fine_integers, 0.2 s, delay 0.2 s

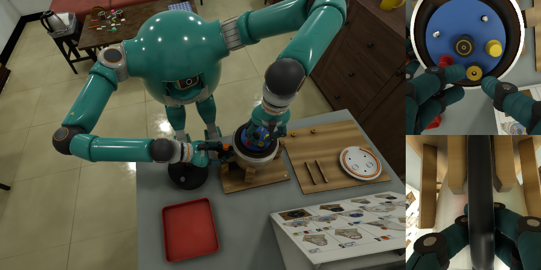R 484 98 131, 1 84 -54, -100 1 0, 0, tips 0 13 138, 12 0 142, -12 -3 142. L 511 193 249, -2 -5 -100, 32 95 -5, 15, tips 0 16 145, 12 -16 146, -12 -16 146. Base. Camera 798 20 784, -54 1 -84, 19 97 -11
48419,9757,13104,-16058,16228,8728,0,0,1281,13812,1152,-38,14168,-1152,-326,14156,51080,19319,24855,-5113,-30820,802,1512,0,1644,14526,1152,-1558,14648,-1151,-1600,14643,0,0,0

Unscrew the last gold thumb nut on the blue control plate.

48629,9418,13177,-16046,16234,8730,0,0,3088,12185,1152,-1797,13078,-1152,-2109,13040,51218,19363,23439,-4968,-30837,799,1556,0,1615,14535,1151,-1514,14668,-1151,-1585,14653,0,-7,-3
